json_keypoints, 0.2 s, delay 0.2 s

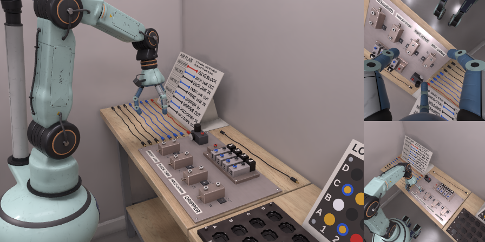R 350 20 219, -2 -23 -97, 5 97 -23, 108, tips 0 -64 147, 52 30 147, -52 30 147. Camera -279 -1015 755, 53 73 -44, 81 -59 -2
{"arm": {"points": [352.7, 46.9, 336.0, 346.8, -42.3, 233.7, 352.8, 81.7, 204.6], "thumb": [0.0, -64.4, 146.6], "index": [52.2, 30.4, 146.7], "middle": [-52.2, 30.4, 146.7]}}

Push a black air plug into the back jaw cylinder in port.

{"arm": {"points": [361.5, 131.2, 283.2, 351.4, 35.6, 196.4, 360.2, 123.0, 153.9], "thumb": [0.0, -52.5, 146.4], "index": [36.1, 20.8, 146.5], "middle": [-36.1, 20.8, 146.5]}}
